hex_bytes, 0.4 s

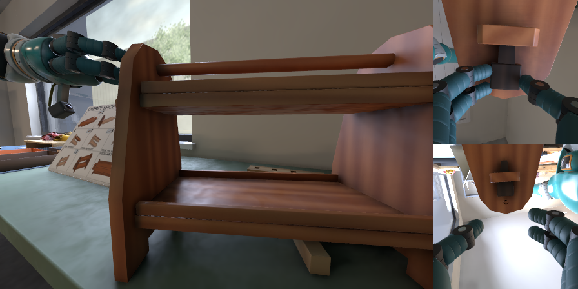R 358 -85 176, -99 7 10, -10 0 -100, 50, tips 0 -34 146, 12 33 147, -12 34 147. L -120 -83 225, 98 15 -10, 10 1 100, 29, tips 0 23 145, 12 -23 146, -12 -23 146. Base. Head 14 6. Camera 159, 0 10 99, 100 0 0

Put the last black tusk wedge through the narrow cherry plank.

80080080080080080099680080080080080080080080080081A7FF804800800800E2C80084881E8007C68168007D080F800800800800800
